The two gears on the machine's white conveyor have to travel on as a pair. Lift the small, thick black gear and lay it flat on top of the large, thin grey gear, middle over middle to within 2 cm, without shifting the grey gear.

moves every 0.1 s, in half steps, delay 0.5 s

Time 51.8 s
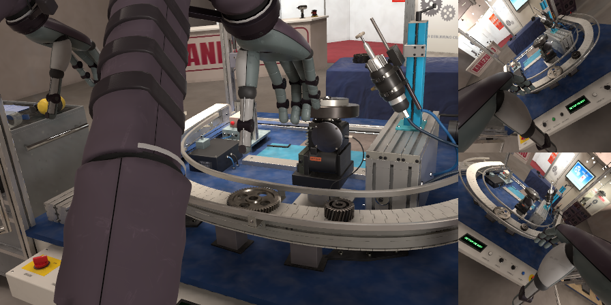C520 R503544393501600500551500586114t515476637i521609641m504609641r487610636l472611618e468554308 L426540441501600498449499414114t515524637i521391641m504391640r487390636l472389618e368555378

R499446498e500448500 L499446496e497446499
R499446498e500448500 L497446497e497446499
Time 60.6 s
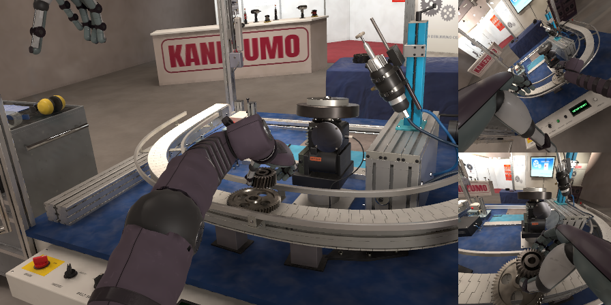C520 R504611508476583550583490555063t515504640i521582641m504582641r488575636l473577621e466569376 L426514441501600498449499414114t515524637i521391641m504391640r487390636l472389618e364526377

R497508497
R497522497
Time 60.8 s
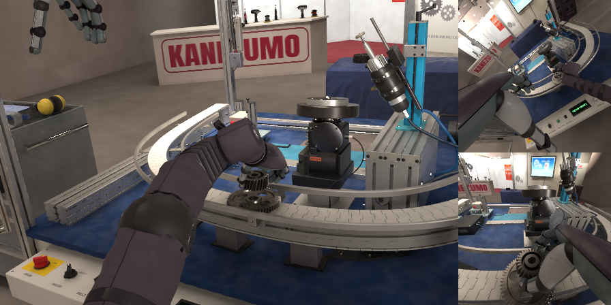C520 R500614511476583550583490555063t515504640i521582641m504582641r488575636l473577621e463571377 L426514441501600498449499414114t515524637i521391641m504391640r487390636l472389618e364526377

R497532497
R499530496
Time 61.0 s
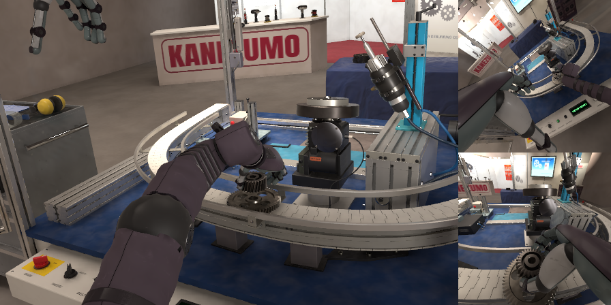C520 R500615511476583550583490555063t515504640i521582641m504582641r488575636l473577621e463571378 L426514441501600498449499414114t515524637i521391641m504391640r487390636l472389618e364526377

R499524496
R499516496
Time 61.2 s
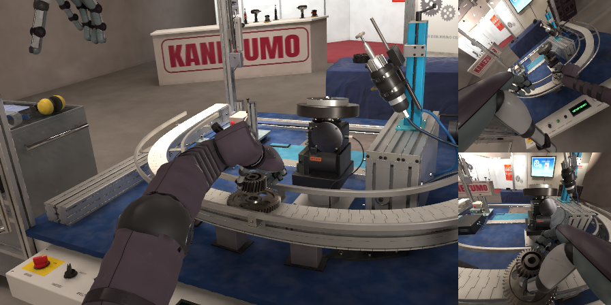C520 R500615511476583550583490555063t515504640i521582641m504582641r487575636l473577621e463571378 L426514441501600498449499414114t515524637i521391641m504391640r487390636l472389618e364526377

R501508496
hold
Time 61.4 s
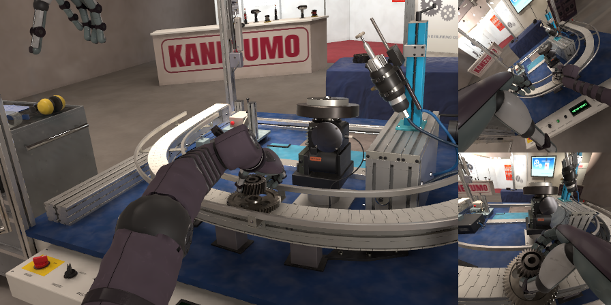C520 R499617511476583550583490555063t515504640i521582641m504582641r487575636l473577621e462571378 L426514441501600498449499414114t515524637i521391641m504391640r487390636l472389618e364526377

hold
R499502498t500528496i500482497m500490498
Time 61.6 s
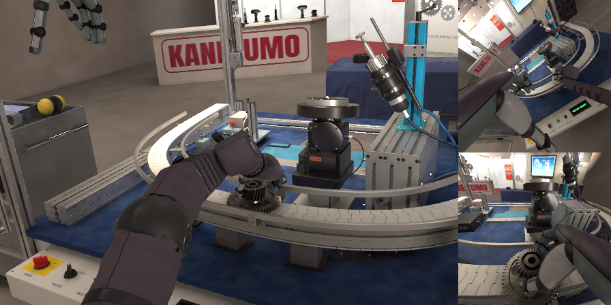C520 R499621511476583550583490555063t515504640i521582641m504582641r487575636l473577621e462572378 L426514441501600498449499414114t515524637i521391641m504391640r487390636l472389618e364526377

Rt500510500i500494500m500496500r500499500
Rt500499500i500501500m500501500r500501500l500501500
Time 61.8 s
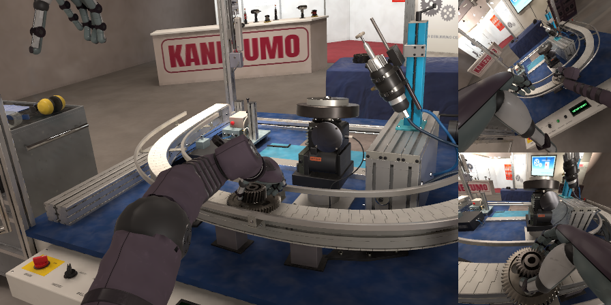C520 R499622511476583550583490555063t516504640i521582641m504582641r487575636l473577621e462572379 L426514441501600498449499414114t515524637i521391641m504391640r487390636l472389618e364526377

Rt500497500i500503500m500503500r500504500l500504500
R499502496t500496500i500505500m500505500r500506500l500506500
Rt499484499i500515500m500516500r500517500l500518500
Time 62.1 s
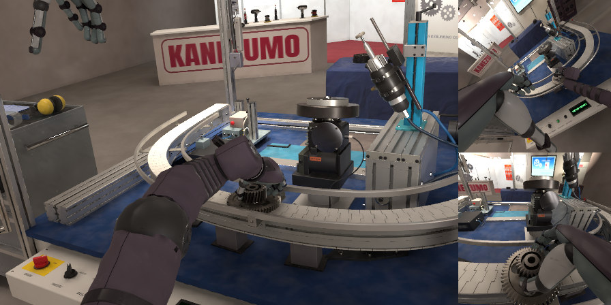C520 R499622511476583550583490555063t516504640i521582641m504582641r487575636l473577621e462572379 L426514441501600498449499414114t515524637i521391641m504391640r487390636l472389618e364526377

Rt499486499i500511500m500511500r500517500
Rt499492499i500505499m500505499
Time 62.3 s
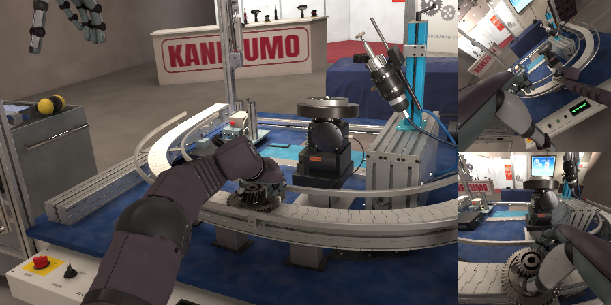C520 R499622511477583550583490555064t516503640i521582641m504582641r487575636l473577621e462572379 L426514441501600498449499414114t515524637i521391641m504391640r487390636l472389618e364526377

R501494496t500501500l500504499
R501478491t500502500
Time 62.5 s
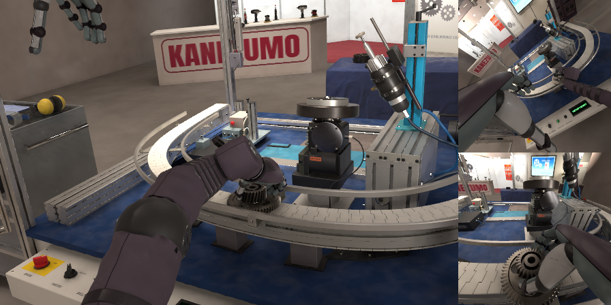C520 R499623511476583550583490555068t516501640i521585641m504584641r487577636l473580621e462572379 L426514441501600498449499414114t515524637i521391641m504391640r487390636l472389618e364526377

R503456484l500501500
R507426470
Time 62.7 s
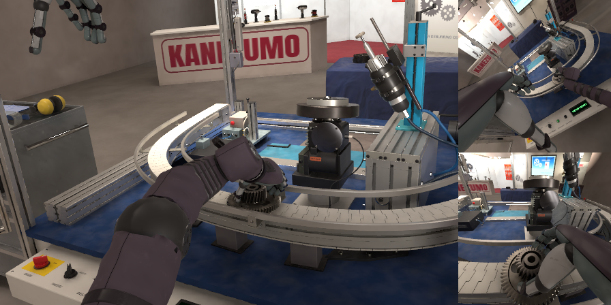C520 R499623511476583550583490555087t516492640i521594641m504593641r487588636l473591621e462572379 L426514441501600498449499414114t515524637i521391641m504391640r487390636l472389618e364526377

R507406456
R504392434e511412436
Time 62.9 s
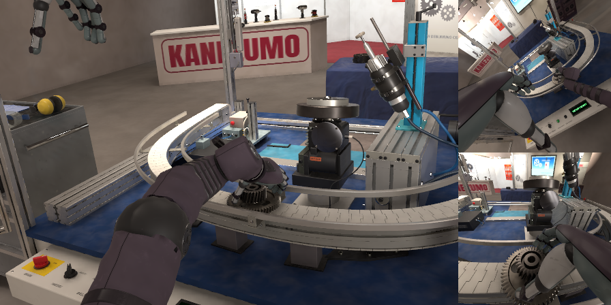C520 R499623511476583550583490555093t515487639i521595641m504595640r487595636l473596621e462572379 L426514441501600498449499414114t515524637i521391641m504391640r487390636l472389618e364526377

R494392418
R484406406
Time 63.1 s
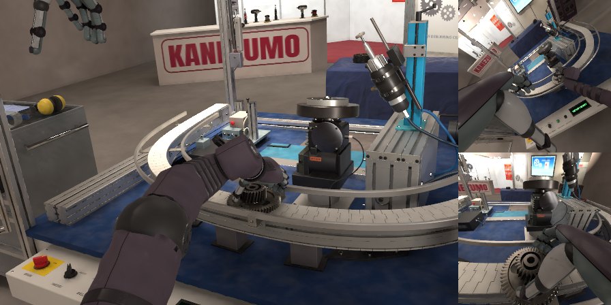C520 R500621511476583550583490555091t515489639i521595640m504594640r487595636l473598620e462572378 L426514441501600498449499414114t515524637i521391641m504391640r487390636l472389618e364526377

R479424404
R479448416
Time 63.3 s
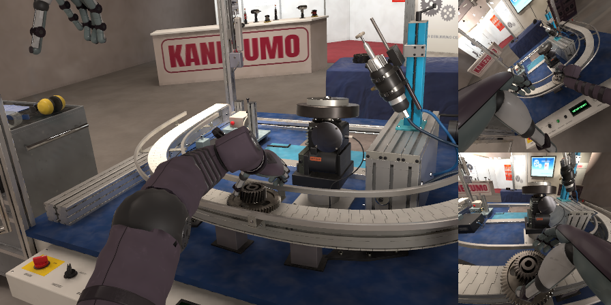C520 R500615508476583551583490555090t515489639i521595640m504594640r487595636l473598621e462568376 L426514441501600498449499414114t515524637i521391641m504391640r487390636l472389618e364526377

R481466437
R488482462
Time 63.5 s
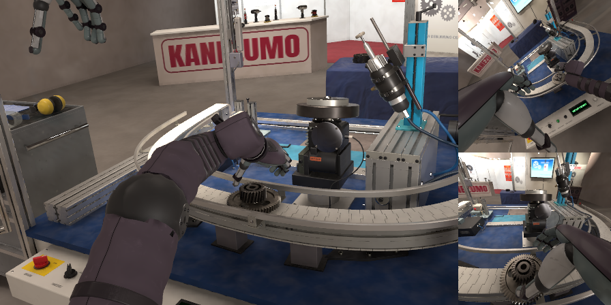C520 R501608504477583551583490555090t515489639i521595640m504594640r487595636l473598621e463561372 L426514441501600497449499414114t515524637i521391641m504391640r487390636l472389618e364526377

hold
hold
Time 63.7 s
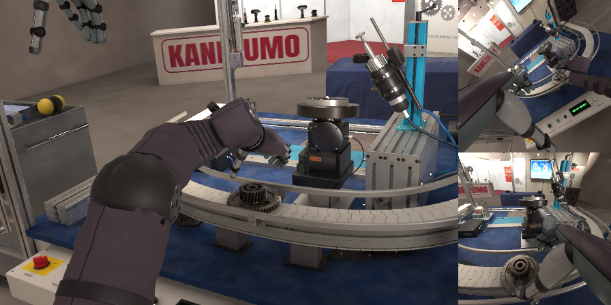C520 R499597495477583551583490555090t515489639i521595640m504594640r487595636l473598621e462552364 L426514441501600497449499414114t515524637i521391641m504391640r487390636l472389618e364527377

hold
hold
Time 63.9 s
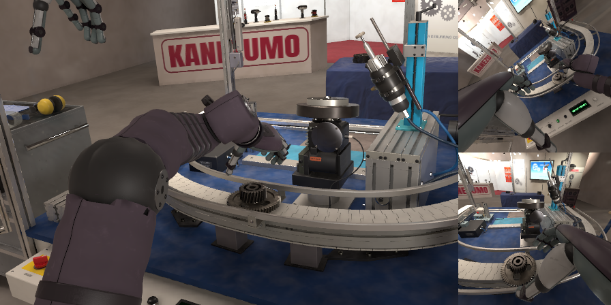C520 R498593488477583551583489555090t515489639i521595640m504594640r487595636l473598621e461544356 L426514441501600498449499414114t515524637i521391641m504391640r487390636l472389618e365527377

hold
hold
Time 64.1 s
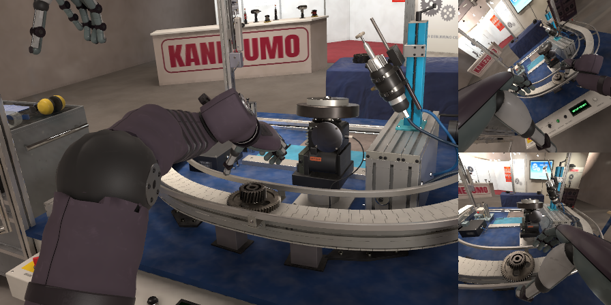C520 R497592485477583551583490555090t515489639i521595640m504594640r487595636l473598621e460541353 L426514441501600498449499414114t515524637i521391641m504391640r487390636l472389618e365527377

hold
hold
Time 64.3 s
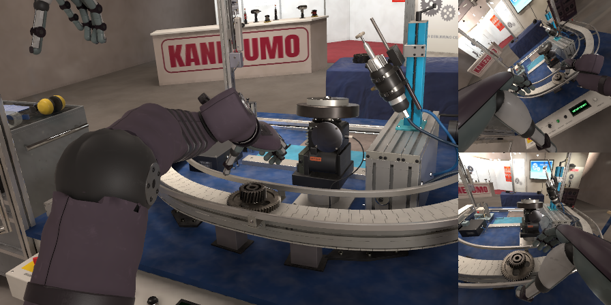C520 R496592485477583551583490555090t515489639i521595640m504594640r487595636l473598621e459540352 L426514441501600498449499414114t515524637i521391641m504391640r487390636l472389618e365527377

hold
hold
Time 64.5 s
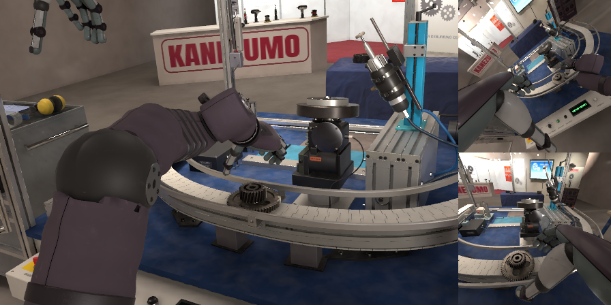C520 R496592485476583550583490555090t515489639i521595640m504594640r487595636l473598621e460540352 L426514441501600498449499414114t515524637i521391641m504391640r487390636l472389618e365527377

hold
hold
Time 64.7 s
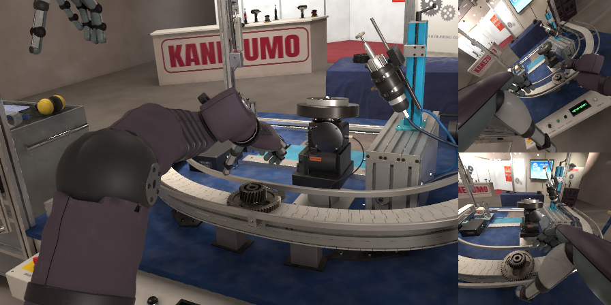C520 R496592485476583550583490555090t515489639i521595640m504594640r487595636l473598621e460540352 L426514441501600498449499414114t515524637i521391641m504391640r487390636l472389618e365527377

hold
hold
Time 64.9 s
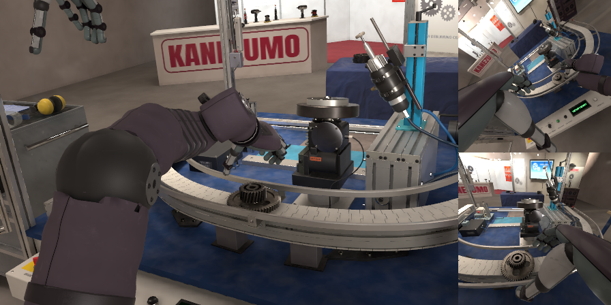C520 R496592485476583550583490555090t515489639i521595640m504594640r487595636l473598621e460540352 L426514441501600498449499414114t515524637i521391641m504391640r487390636l472389618e365527377

done
